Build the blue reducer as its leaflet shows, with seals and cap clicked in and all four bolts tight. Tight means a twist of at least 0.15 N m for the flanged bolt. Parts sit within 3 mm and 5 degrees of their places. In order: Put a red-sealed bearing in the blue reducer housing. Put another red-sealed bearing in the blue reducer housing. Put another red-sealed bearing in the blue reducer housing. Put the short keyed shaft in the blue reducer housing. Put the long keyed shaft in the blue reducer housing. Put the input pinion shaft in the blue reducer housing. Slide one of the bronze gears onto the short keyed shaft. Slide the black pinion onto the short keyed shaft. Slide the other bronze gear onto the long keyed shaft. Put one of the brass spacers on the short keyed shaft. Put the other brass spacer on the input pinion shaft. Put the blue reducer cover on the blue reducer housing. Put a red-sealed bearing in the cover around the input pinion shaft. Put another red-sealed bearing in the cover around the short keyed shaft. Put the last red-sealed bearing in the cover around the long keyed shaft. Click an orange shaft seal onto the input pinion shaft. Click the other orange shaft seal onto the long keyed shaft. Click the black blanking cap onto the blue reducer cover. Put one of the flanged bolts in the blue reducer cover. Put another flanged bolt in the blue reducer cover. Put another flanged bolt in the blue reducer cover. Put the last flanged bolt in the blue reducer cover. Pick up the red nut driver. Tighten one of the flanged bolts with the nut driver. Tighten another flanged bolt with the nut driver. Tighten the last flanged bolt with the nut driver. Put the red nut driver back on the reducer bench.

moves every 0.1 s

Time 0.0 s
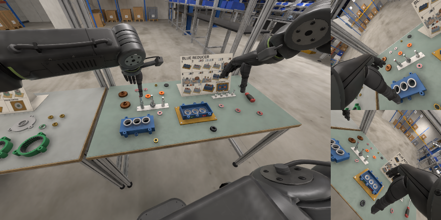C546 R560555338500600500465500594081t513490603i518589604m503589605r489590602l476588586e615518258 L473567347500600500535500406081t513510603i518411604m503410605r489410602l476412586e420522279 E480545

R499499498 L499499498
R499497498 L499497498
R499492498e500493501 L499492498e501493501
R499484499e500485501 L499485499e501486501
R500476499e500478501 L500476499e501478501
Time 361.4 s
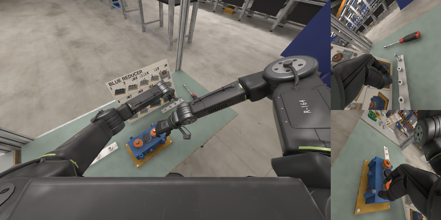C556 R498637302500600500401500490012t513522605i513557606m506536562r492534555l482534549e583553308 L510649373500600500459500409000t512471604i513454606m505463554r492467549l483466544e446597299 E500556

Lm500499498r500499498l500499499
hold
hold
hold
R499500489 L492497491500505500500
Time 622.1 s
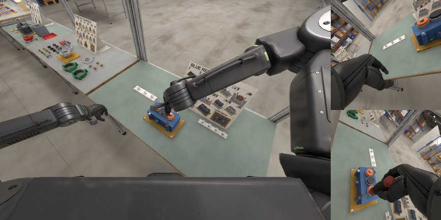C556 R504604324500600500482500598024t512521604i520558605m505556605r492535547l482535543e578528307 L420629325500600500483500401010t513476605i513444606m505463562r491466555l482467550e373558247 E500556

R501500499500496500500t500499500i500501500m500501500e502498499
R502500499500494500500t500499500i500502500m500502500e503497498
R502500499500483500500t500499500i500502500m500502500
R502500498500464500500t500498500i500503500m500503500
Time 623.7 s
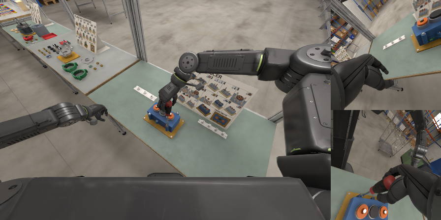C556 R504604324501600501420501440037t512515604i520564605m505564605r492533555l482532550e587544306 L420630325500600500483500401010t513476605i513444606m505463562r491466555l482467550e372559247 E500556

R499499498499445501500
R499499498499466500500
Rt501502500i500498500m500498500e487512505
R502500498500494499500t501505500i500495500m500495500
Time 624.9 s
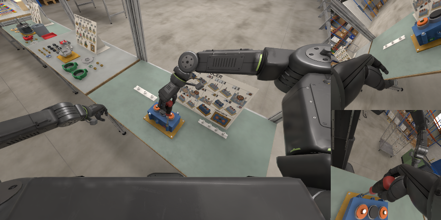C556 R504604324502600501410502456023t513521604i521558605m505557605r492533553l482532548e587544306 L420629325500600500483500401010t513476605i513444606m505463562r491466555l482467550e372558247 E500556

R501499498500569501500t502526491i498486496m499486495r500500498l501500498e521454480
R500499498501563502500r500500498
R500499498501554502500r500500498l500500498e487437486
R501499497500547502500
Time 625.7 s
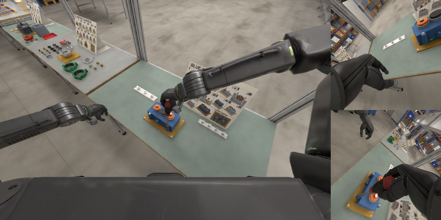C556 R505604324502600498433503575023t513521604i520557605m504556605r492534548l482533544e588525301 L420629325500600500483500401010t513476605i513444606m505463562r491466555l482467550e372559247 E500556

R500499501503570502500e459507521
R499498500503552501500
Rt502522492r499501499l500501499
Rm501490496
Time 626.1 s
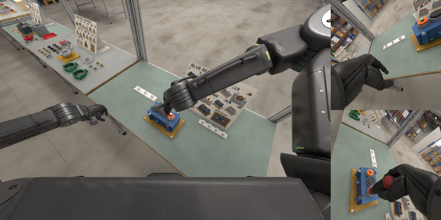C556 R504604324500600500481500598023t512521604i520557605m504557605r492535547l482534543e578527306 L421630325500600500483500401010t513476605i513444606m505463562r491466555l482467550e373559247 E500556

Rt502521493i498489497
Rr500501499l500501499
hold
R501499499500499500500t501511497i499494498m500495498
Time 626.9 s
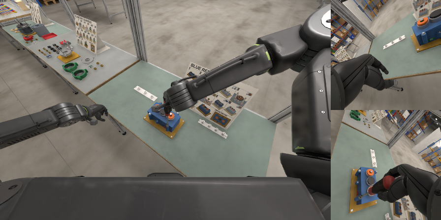C556 R504604324500600500478500598028t512519604i520560606m505559605r492535548l481534543e578527306 L420630325500600500483500401010t513476605i513444606m505463562r491466555l482467550e373559247 E500556

R501500499500464500500t500498500i500503500m500503500e526499489
R502500499500446500500t500495500i500505500m500505500r500500502l501499502e533494483
R502500498499435500500r500499503l501499503
R502499498499437501500i500502500r500501504e509472483
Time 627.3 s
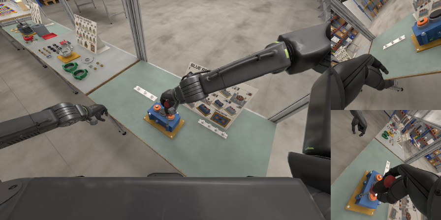C556 R504605323503600499428503569037t512515604i520564606m505564606r492534550l482533546e586525302 L420630325500600500483500401010t513476605i513444606m505463562r491466555l482467550e372559247 E500556

R501497499500446502500t500499500r500500505e493468487
R500496502501457503500l500500501e496487495
R498496503501462503500r500499503l500500501e514521503
R499498502500458502500l500500501e527559510
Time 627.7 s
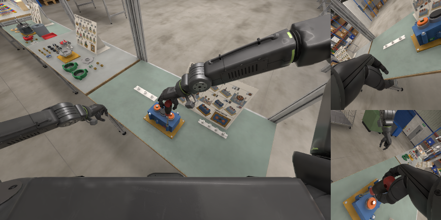C556 R504604324502600500403502526038t512514604i520564606m505564606r492534555l482533547e587520300 L421630325500600500483500401010t513476605i513444606m505463562r491466555l482467550e373559247 E500556

R501499500500447501500r500500501l500500501
R503499498499437501500l500500501
R502499497498431502500l500500501e485554519
R500499497498429502500l500500501
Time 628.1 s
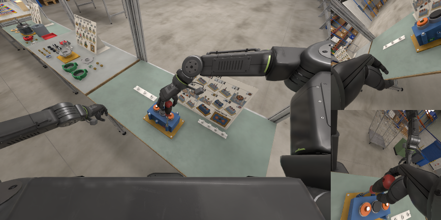C556 R504604324502600501405503468038t512514604i520564606m505564606r492534555l482533548e589542304 L420629325500600500483500401010t513476605i513444606m505463562r491466555l482467550e372559247 E500556

R499499497498429502500l500500501e454518522
R499498497499443501500
R499498498499464501500e471506511
Rt500501500i500498500m500498500l501500501e487512505
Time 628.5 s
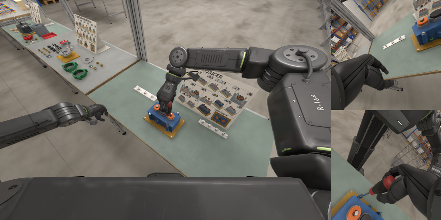C556 R504603324500600500447500415038t512514604i520564606m505564606r492534555l482533549e579547310 L421630325500600500483500401010t513476605i513444606m505463562r491466555l482467550e373558246 E500556

R502500499500493500500t500505500i500494500m500494500
R503500499501495499500
R502500499501495499500t500505500i500494500m500494500
R500500499501495500500t500502500i499498500m500499500e494498502
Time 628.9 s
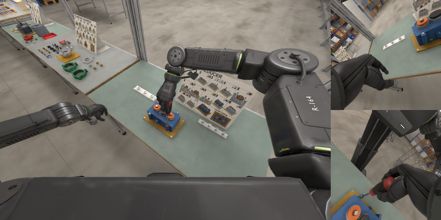C556 R504603324500600500452500412029t512517605i521559606m505558606r492534555l482533550e576549311 L420629325500600500483500401010t513476605i513444606m505463562r491466555l482467550e372558247 E500556

R500500499500512500500t501513497i499494498m500495497r500500499l500500499
R501500499500537500500t502523494i498490497m500490496r500500497l500500498e527491490
R503500499500558500500t503526491i499488496m500488495
R503499498501569500500t503524493m500489496l500500498e545477478
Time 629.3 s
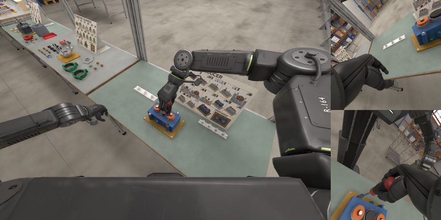C556 R504604324501600500428501430026t512519604i520558605m505558605r492534553l482533548e583547308 L421630325500600500483500401010t513476605i513444606m505463562r491466555l482467550e373559247 E500556

R503499498501571501500t503525492i498488497m499488496r500500498l500500498
R501499498501569501500r500500498e523453479
R500499498500564502500r500500498l501501498
R500499498500555502500r500500498
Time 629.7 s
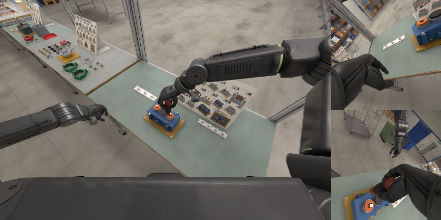C556 R504604325502600501400502509026t512519604i520558605m504558605r492534551l482534546e591534302 L420630325500600500483500401010t513476605i513444606m505463562r491466555l482467550e372559247 E500556

R501499497500548502500e485452490
R501500496500544502500r500500498l500500498
R501500497500551501500
R501499499501561501500e492519512
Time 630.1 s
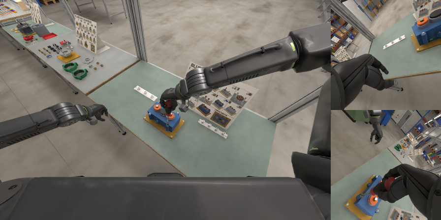C556 R505604324502600498419503559026t512520604i520558605m504558605r492534548l482534544e589524300 L420630325500600500483500401010t513476605i513444606m505463562r491466555l482467550e373559247 E500556

R501499501502570501500
R500499501503571501500r500501499l500501499e459507521
R499499500503554501500
hold
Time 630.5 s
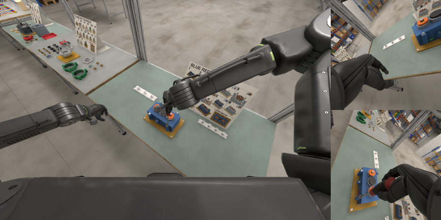C556 R504604324500600499477501597026t512520604i520558605m504558605r492535548l482535543e580527305 L420630325500600500483500401010t513476605i513444606m505463562r491466555l482467550e373559247 E500556

hold
Rt502522493i499489497m500489496r499501499
R503499499t502516496i499491498m501492497
R502499499500501500500
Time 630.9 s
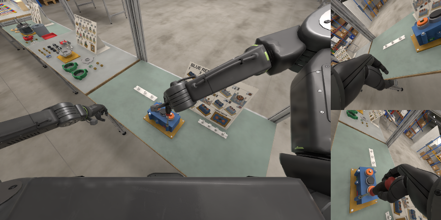C556 R504604324500600500483500598026t512519604i520558605m505558605r491535547l482535543e577527307 L420629325500600500483500401010t513476605i513444606m505463562r491466555l482467550e373559247 E500556

Rr500501500e497497500
hold
hold
hold
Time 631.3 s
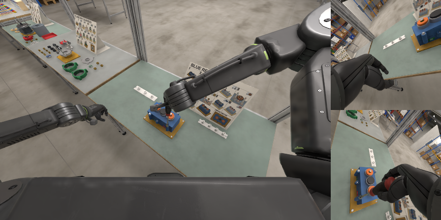C556 R504604324500600500483500599026t512519604i520558605m506558605r492536547l482535543e577527306 L420630325500600500483500401010t513476605i513444606m505463562r491466555l482467550e373559247 E500556

R502499499500498500500t501510498i500495499m500495499
R502500499500496500500t500501500i500499500m500499500
R501500499500494500500t500499500i500501500m500501500
R501500499500491500500t500499500i499502500m500502500
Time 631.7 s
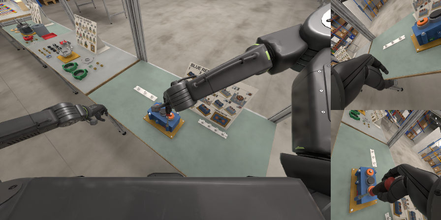C556 R504604324500600500479500598030t512517604i520559606m506560606r492536547l482535543e577527306 L420630325500600500483500401010t513476605i513444606m505463562r491466555l482467550e373559247 E500556

R501500499500474500500t500499500i500502500m500502500
R501500499500455500500t500498500i500503500m500503500e531497486
R502500498500440500500t500496500i500503500m500503500
R503500498499434501500t500497500i500503500e518479482
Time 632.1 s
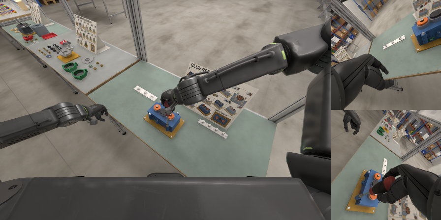C556 R504605324502600499436502576036t512514604i520563606m506563606r492536547l482535543e585526303 L421630325500600500483500401010t513476605i513444606m505463562r491466555l482467550e373559247 E500556

R502498498500440502500t500499500r500500503l500499501
R500496501500451503500r500499503l500498505e493474491
R498496503501459503500t501501500r500498506l500499503e505504499
R498497503501460502500e521543507
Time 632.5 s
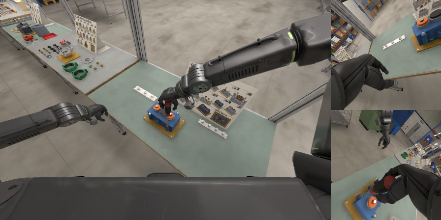C556 R504604324502600500404502530037t512514604i520564606m506564606r492534552l482534546e586519299 L420630325500600500483500401010t513476605i513444606m505463562r491466555l482467550e373558247 E500556

R500499501500451502500r500501503l501499502
R503499499499440501500r500500502
R503499498499433502500l501499502
R501498497499430502500e473543521
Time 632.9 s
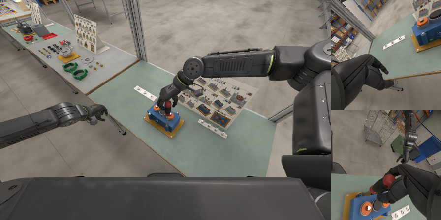C556 R504604324502600501406502466037t513515604i520564606m506564606r492534555l483532548e590540304 L420630325500600500483500401010t513476605i513444606m505463562r491466555l482467550e372559247 E500556

R499498497498429502500r500500501l500500501e459527522
R499499497499435501500l500500501e454511520
R499499497499455501500
Rl500500501e482511507
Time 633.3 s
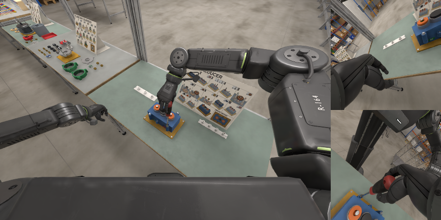C556 R504604324500600500443500418037t513515604i520564606m506564606r492534555l482532549e579547310 L420630325500600500483500401010t513476605i513444606m505463562r491466555l482467550e373559247 E500556

R502500498500491499500t500505500i500495500m500495500
R503500499500495499500i500494500m500494500
R502500499500495499500t500505500i500494500m500494500
R500499499500494500500t500502499i500498499m500498499
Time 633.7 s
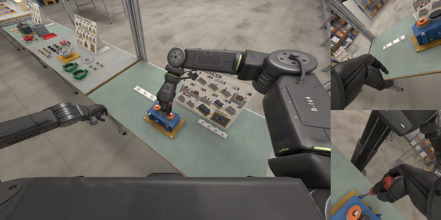C556 R504604324500600500452500412030t513517605i520559606m506559606r492534555l482532550e577550311 L420630325500600500483500401010t513476605i513444606m505463562r491466555l482467550e372559247 E500556

R500500499501503500500t501513497i499494498m500494497r500500499l500501499e500496500
R501500499501525500500t502523493i498490497m499490496r500500497l500500498e519491493
R502499499501547500500t502527491i498487496m499488495l501500498
R503499498500562500500l501500498
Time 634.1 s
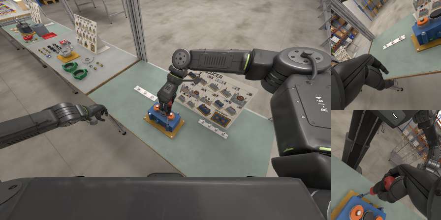C556 R505604324501600501429501430026t512520604i520559605m505558605r492534553l483532548e582547309 L421630325500600500483500401010t513476605i513444606m505463562r491466555l482467550e373558247 E500556

R503499498500568501500i499486497m500488496r500500498l501501498e540478479
R502499499500570501500r500500498l500500498
R500499499501567501500t504525492r500500498l500500498e515448481
R500499498501559502500
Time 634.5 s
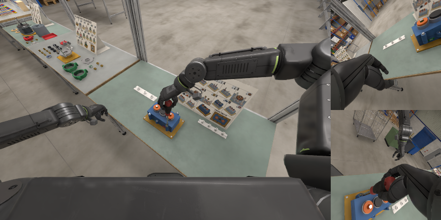C556 R504604325503600501400503499025t512520604i521558605m505557605r492534551l482533545e591537303 L420630325500600500483500401010t513476605i513444606m505463562r491466555l482467550e372559247 E500556

R500499497500551502500i497486496r500500498l500501498e489447488
R501500495499547502500e495477494
R501500496500552501500e501507502
R501500498501560501500r500501498l500501499e498522510
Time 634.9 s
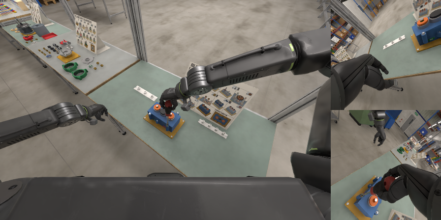C556 R505604323502600498415503553025t511520604i521558605m505557605r492534549l482534544e591526300 L421630325500600500483500401010t513476605i513444606m505463562r491466555l482467550e373559247 E500556

R501499502503567501500
R500499502503565502500e469510519
R500498501503547501500t510525492r499501499
hold
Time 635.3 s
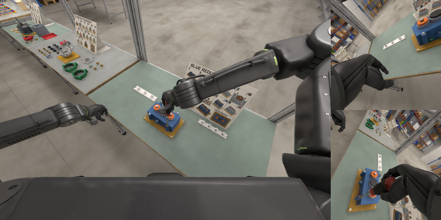C556 R504604324500600500463500593024t507520603i522558605m505557605r492535547l482535543e584531305 L420630325500600500483500401010t513476605i513444606m505463562r491466555l482467550e373559247 E500556

R501499499501511500500t515525492i496487496
hold
hold
hold
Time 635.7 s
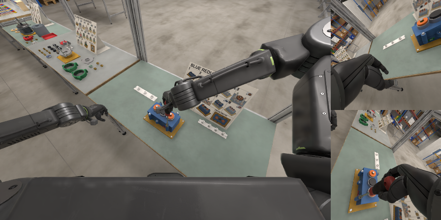C556 R504604324500600500468500595025t511520604i521559606m505556605r491536547l482535543e582531306 L420630325500600500483500401010t513476605i513444606m505463562r491466555l482467550e372559247 E500556

Rt509524492m500491496
R500499499500498500500t504512497i498493498m500496498
R501499499500496500500t499500500i501500500m500501500
R502499499500495500500t500499500i500501500
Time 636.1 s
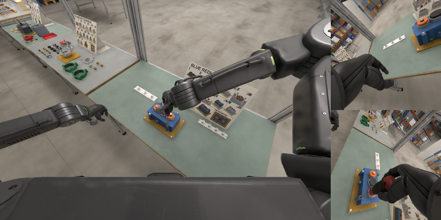C556 R504604324500600500466500594028t510518604i521560606m505557605r491536547l482535543e583531306 L420630325500600500483500401010t513476605i513444606m505463562r491466555l482467550e373559247 E500556

R502500499500491500500t500498500i500501500m500501500
R501500499500475500500t501498500i500502500m500502500e515497492
R501500499500458500500t500497500i500503500m500503500
R501500498500445500500t501496500i500504500m500505500r500498502l500499502e521485484
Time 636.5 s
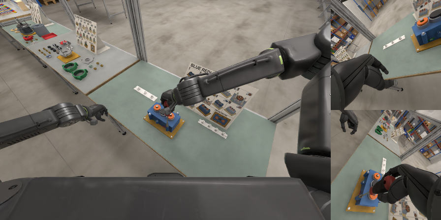C556 R504605324501600499439501580033t511516604i521563606m505560605r491536547l482535543e587530304 L420630325500600500483500401010t513476605i513444606m505463562r491466555l482467550e373559247 E500556

R502499498499440501500t501498500i499502500m500505500r500498505l500499504
R502498499500444502500r500499505l501498504e502479490
R500496502501450503500t501500500r500500502l500500502e507507498
R499496503501455503500r500500502l500500501e515536504
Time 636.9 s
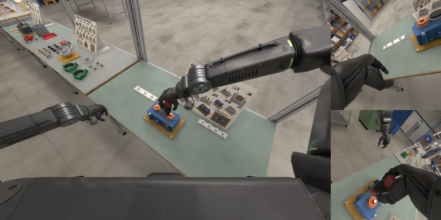C556 R505604324502600500404502530038t512514604i520565606m505564605r491534552l482533547e590525300 L420630325500600500483500401010t513476605i513444606m505463562r491466555l482467550e373559247 E500556

R500498501500451502500l500500501
R501499499499444502500l501499502
R501499498499437502500r500500502
R500498498499435502500e474537519
